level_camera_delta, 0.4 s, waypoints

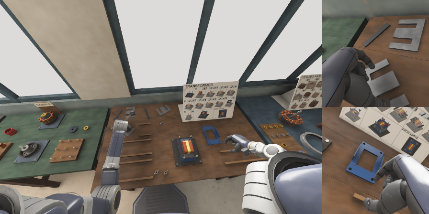R 411 656 245, -18 98 -1, -8 0 100, 24, tips 15 20 124, 15 74 125, 6 43 74, -10 41 66, -21 39 59. L -264 705 412, 15 97 16, 77 -2 -63, 46, tips 15 -4 125, 15 -86 121, 6 -44 74, -10 -40 66, -21 -39 59. Base. Camera 1543, 0 76 65, 100 0 0

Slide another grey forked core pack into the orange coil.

R500500500500500500501t500500500i500500500m500500500r500500500l500500500 L498520500500501500483t500488482i501511487m500500500r500501499l500500500 B500500500
